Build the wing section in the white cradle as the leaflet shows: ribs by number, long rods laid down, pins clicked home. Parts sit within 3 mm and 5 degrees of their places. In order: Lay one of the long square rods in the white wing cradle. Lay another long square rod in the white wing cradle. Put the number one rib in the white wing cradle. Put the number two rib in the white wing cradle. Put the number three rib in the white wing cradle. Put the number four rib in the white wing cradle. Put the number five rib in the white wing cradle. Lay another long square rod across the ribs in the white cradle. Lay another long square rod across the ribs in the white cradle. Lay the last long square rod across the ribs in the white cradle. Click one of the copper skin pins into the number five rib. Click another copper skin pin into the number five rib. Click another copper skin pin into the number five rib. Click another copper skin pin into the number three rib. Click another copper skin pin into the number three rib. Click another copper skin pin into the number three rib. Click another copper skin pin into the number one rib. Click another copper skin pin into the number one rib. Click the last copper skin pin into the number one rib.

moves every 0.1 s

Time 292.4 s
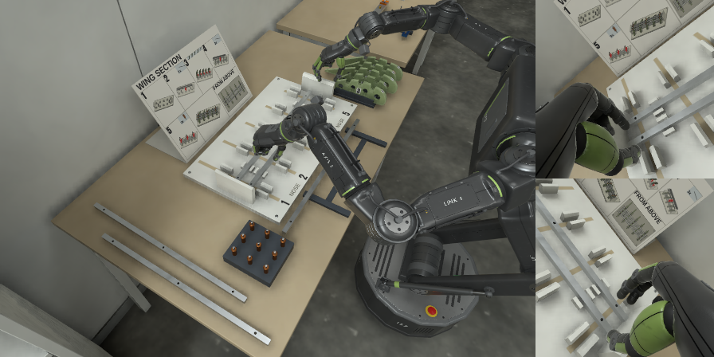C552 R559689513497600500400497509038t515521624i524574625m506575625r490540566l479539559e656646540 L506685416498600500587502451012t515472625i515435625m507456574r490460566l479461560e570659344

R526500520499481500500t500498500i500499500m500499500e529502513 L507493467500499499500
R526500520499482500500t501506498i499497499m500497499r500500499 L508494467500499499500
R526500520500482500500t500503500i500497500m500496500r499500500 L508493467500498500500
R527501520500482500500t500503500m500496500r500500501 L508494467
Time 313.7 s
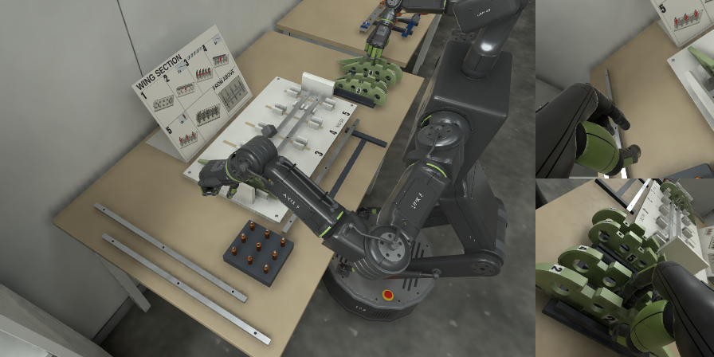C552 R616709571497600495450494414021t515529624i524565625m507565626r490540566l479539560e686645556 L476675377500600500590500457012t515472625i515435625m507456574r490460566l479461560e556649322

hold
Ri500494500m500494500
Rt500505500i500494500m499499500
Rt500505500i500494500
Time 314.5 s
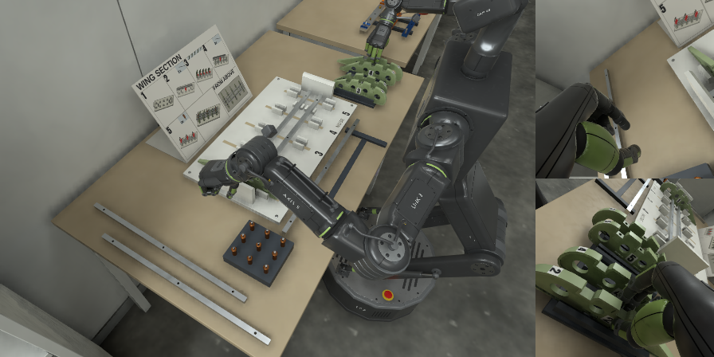C552 R616709571497600495450494414007t515536624i524558625m507558625r490540564l479539558e686645556 L476675377500600500590500457012t515472625i515435625m507456574r490460566l479461560e556649322

Rt502521492m499490496r500500497
R501498499r500500497l501501498
R501492499i498489496r500500497l500500498
R500484500r500500497l500500498
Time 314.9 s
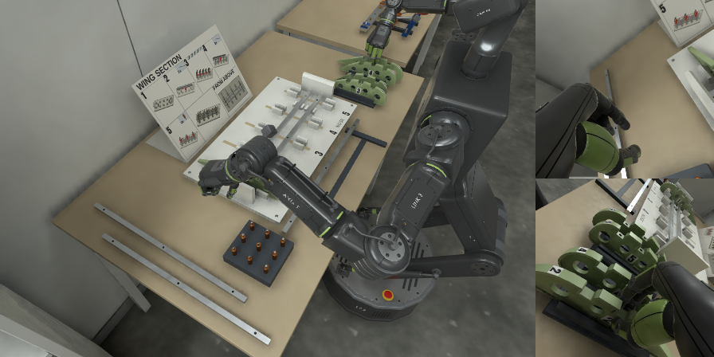C552 R616708571497600495450494414007t515536624i523558625m506558626r490540561l479540555e686645556 L476675377500600500590500457012t515472625i515435625m507456574r490460566l479461560e556649322

R500473500
R500463499m499490495r500501497l500501498
R500455498
R498452495
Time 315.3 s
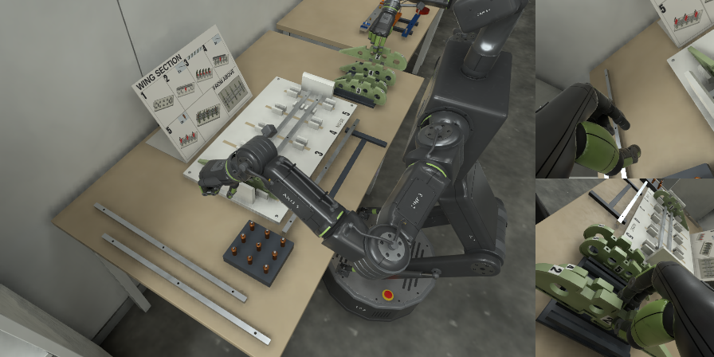C552 R616694571497600495450494414007t515536624i524557625m506558625r490541558l478541553e688644555 L476675377500600500590500457012t515472625i515435625m507456574r490460566l479461560e556649322

R490461488r500501499l500501498
R483474482
R483488482
R486495485r499501499
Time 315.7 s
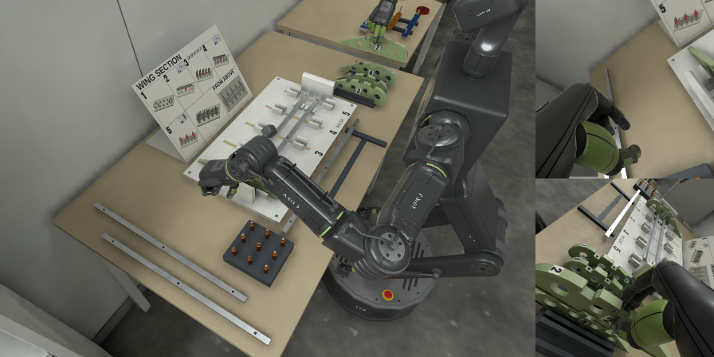C552 R610683564497600496450495414007t515536624i524557625m506558625r490541557l478542551e686644556 L476675377500600500590500457012t515472625i515435625m507456574r490460566l479461560e556649322

R492498491
hold
R501499500500500500500
R501499500
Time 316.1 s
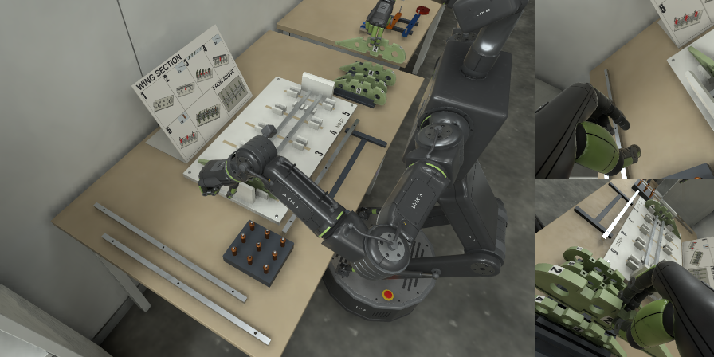C552 R608683562497600495450495414007t515536624i524557625m506558625r490542556l478542551e685644556 L476675377500600500590500457012t515472625i515435625m507456574r490460566l479461560e556649322

R499498498
R492498491
R484498482
R475499472
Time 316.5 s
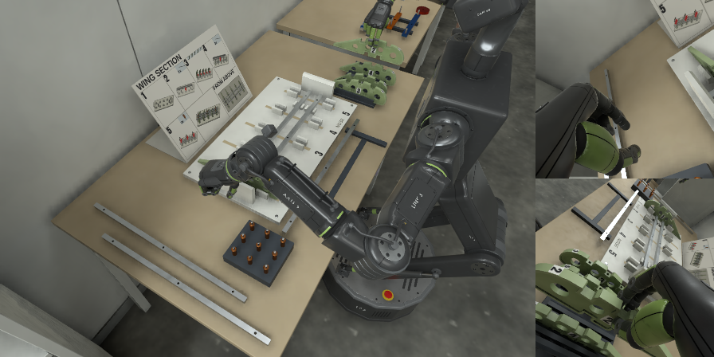C552 R605683559497600495450495414007t515536624i524557625m506558625r490542556l478542551e684644557 L476675377500600500590500457012t515472625i515435625m507456574r490460566l479461560e556649322

R468498465
R464498461
R462498460500500500500
R462499460
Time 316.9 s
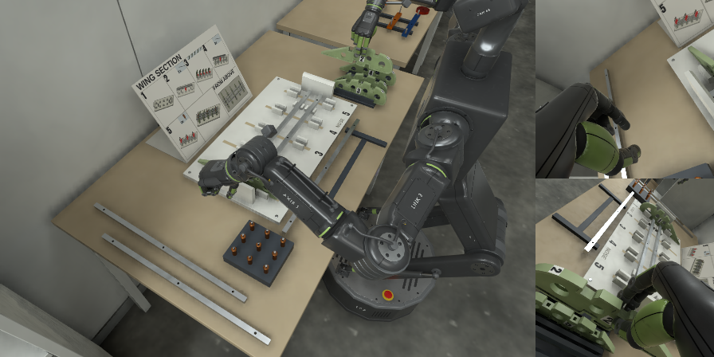C552 R592683545497600495450495414007t515536624i524557625m506558625r490542556l478542551e674647561 L476675377500600500590500457012t515472625i515435625m507456574r490460566l479461560e556649322

R463499460e464504510
R463498460e462501509
R463498460e457503506
R463498459e454506504
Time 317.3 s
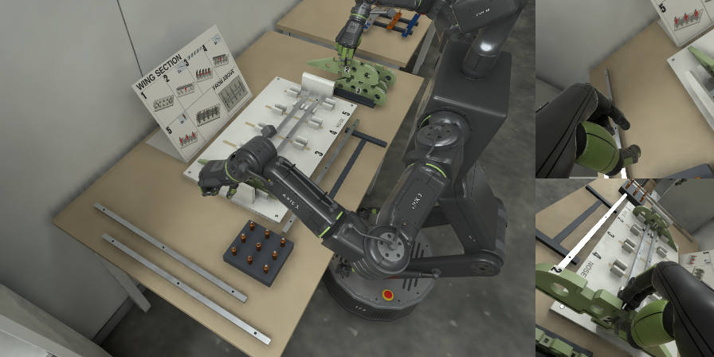C552 R574683525498600495450495414007t515536624i524557625m506558625r490542556l478542551e657648564 L476675377500600500590500457012t515472625i515435625m507456574r490460566l479461560e556649322

R464498460e453503501
R463498459e451501498
R463498460e451499495
R463498460
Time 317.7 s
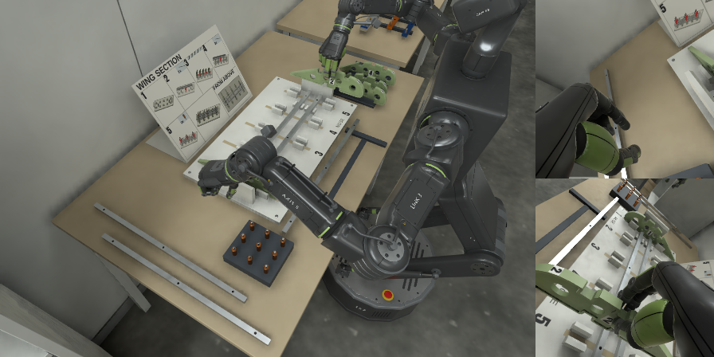C552 R558683507497600495450494414007t515536624i524557625m506558625r490542556l478542551e636649564 L476675377500600500590500457012t515472625i515435625m507456574r490460566l479461560e556649322

R463499460
R464498460
R464498460
R463498460
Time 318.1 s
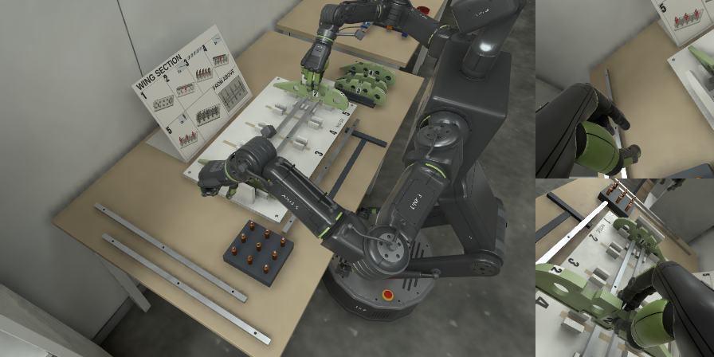C552 R542683489498600495450494414007t515536624i524557625m506558625r490542556l478542551e614649556 L476675377500600500590500457012t515472625i515435625m507456574r490460566l479461560e556649322

R464498461e454493473
R464498461
R464498461501501501500
R463498461
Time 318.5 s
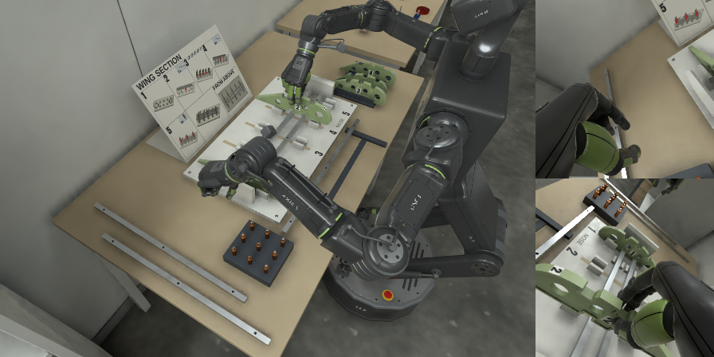C552 R526683472498600495450495414007t515536624i524557625m506558625r490542556l478542551e595647543 L476675377500600500590500457012t515472625i515435625m507456574r490460566l479461560e556649322

R464498461
R463498461e465496456
R464499462e467497453
R465503463e472499451
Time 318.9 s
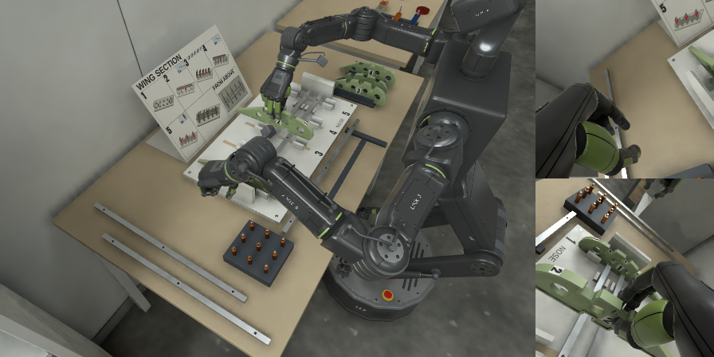C552 R510683454498600496449495414007t515536624i524557625m506558625r490542556l478542551e580646525 L475675377500600500590500457012t515472625i515435625m507456574r490460566l479461560e556648322

R468510465e476499451
R478520477e485501465
R488528489e493509480
R496527499e498515492
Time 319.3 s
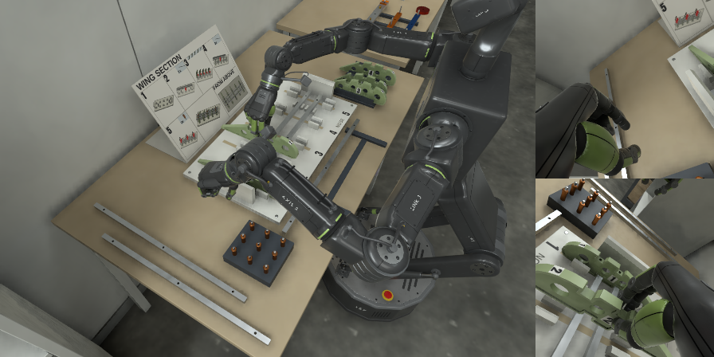C552 R500692443498600496449495414007t515536624i524557625m506558625r490542556l478542551e574647510 L476675376500600500590500457012t515472625i515435625m507456574r490460566l479461560e556648322

R500519502e498511496
R502509502
hold
hold
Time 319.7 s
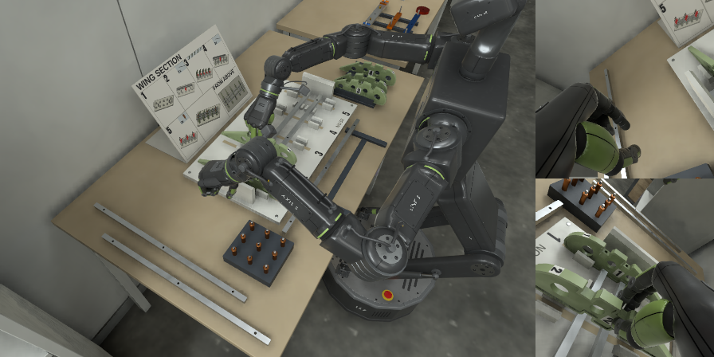C552 R500698443497600496449495414007t515536624i524557625m506558625r490542556l478542551e574650509 L476675377500600500590500457012t515472625i515435625m507456574r490460566l479461560e556649322

R501498501
hold
R502500501
R502506500500499501500
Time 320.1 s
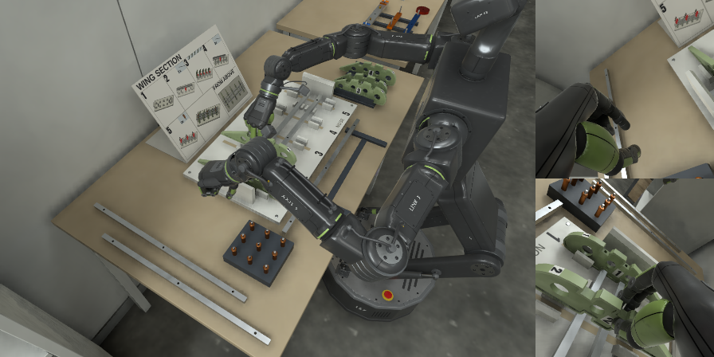C552 R500698443497600496449495414007t515536624i524557625m506558625r489542556l478542551e574651509 L476675377500600500590500457012t515472625i515435625m507456574r490460566l479461560e556649322

R503513500501499502500
R502515500
R502513501
R502509500
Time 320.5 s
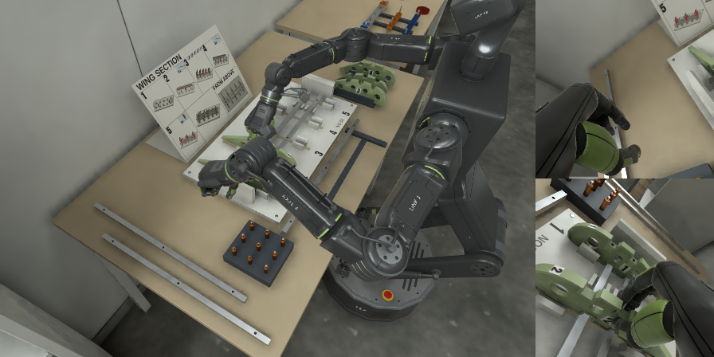C552 R500703443495600496450495413007t515536624i524557625m506558625r489542556l478542551e574654510 L476675377500600500590500457012t515472625i515435625m507456574r490460566l479461560e556649322

R502507500
R501505500
R501505501
hold
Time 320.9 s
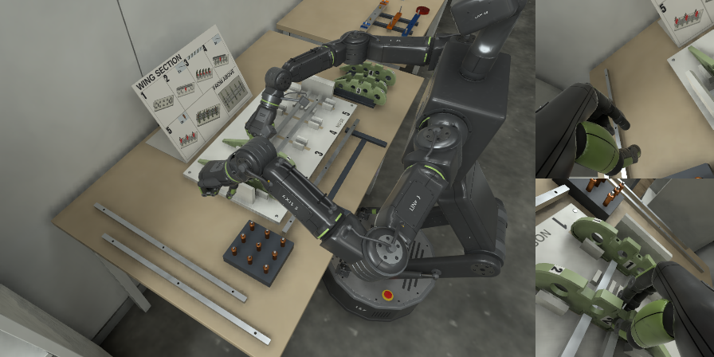C552 R500707443495600496450495413007t515536624i524557625m506557625r489542556l478542551e574656509 L476675377500600500590500457012t515472625i515435625m507456574r490460566l479461560e556649322

R502500501
hold
hold
R501501500t501510497i499495498m500495498
Rt499500500i500499500m500499500
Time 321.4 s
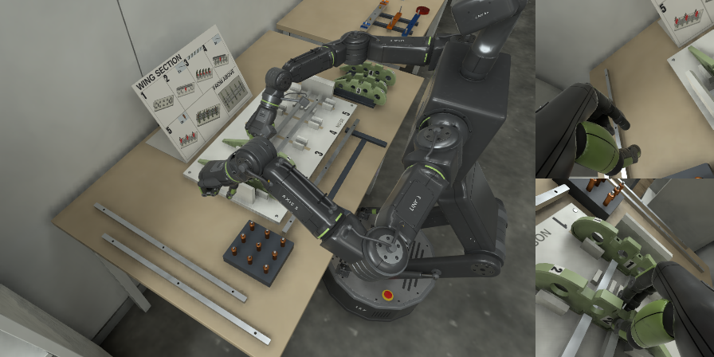C552 R500707443495600496450494413007t515535624i524558625m506558625r490542556l478542551e574656509 L476675377500600500590500457012t515472625i515435625m507456574r490460566l479461560e556649322

Rt500498500i500502500m500502500
Rt500496500i500504500m500504500
Rt500494500i500508500m500508500r500499502l500499501
Ri500506500r501497503l500499503
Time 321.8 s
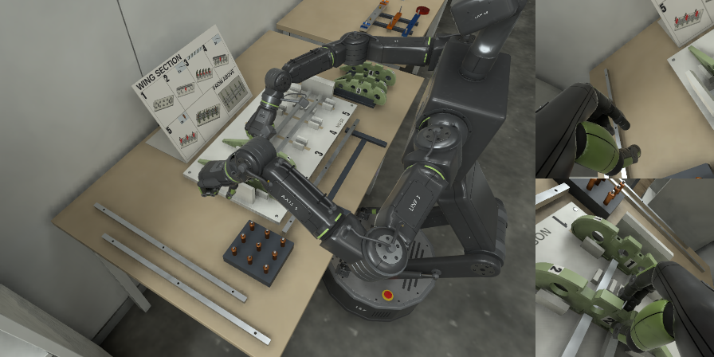C552 R500708443495600496450495413016t515531624i524562625m506562626r490542557l478541551e574657509 L475675377500600500590500457012t515472625i515435625m507456574r490460566l479461560e556649322

Rt500497500m500504500r500499506
R502498501r500500504l501499506
R502492501r500499503
R502481501r500500502l500500503
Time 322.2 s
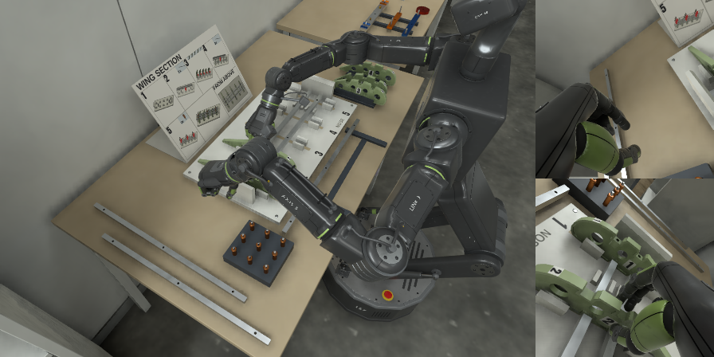C552 R500706443495600496450495413023t515528624i524565625m506566626r490540563l478540558e574656509 L476675377500600500590500457012t515472625i515435625m507456574r490460566l479461560e556649322

R505470503r500500502l500500502
R511460508r500500502e504477514
R521463518r500500502e511477528
R531476529r500500502l501499501e518485540
